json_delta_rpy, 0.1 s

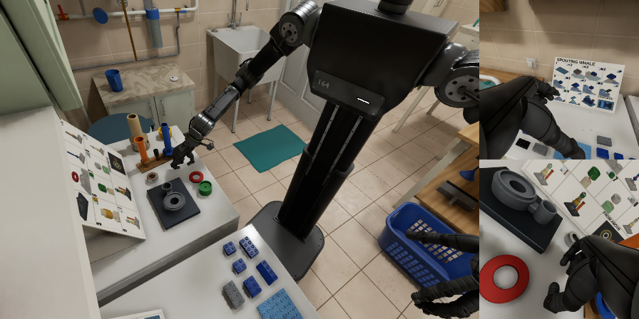R 401 -395 878, 1 0 -100, 96 -29 0, 18, tips 14 18 90, 14 60 91, 5 37 62, -8 34 56, -18 32 50. L 463 280 1257, 21 -60 -77, -94 -34 1, 81, tips 13 10 103, 18 -89 104, 3 -90 105, -11 -90 102, -24 -88 86. Base. Camera 750 148 1581, -56 -42 -71, -67 74 9

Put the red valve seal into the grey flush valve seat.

{"right": {"position": {"x": 0.8, "y": 4.2, "z": 1.6}, "rotation": {"roll": 0.0, "pitch": 0.0, "yaw": -3.7}, "grip": 0.23}}
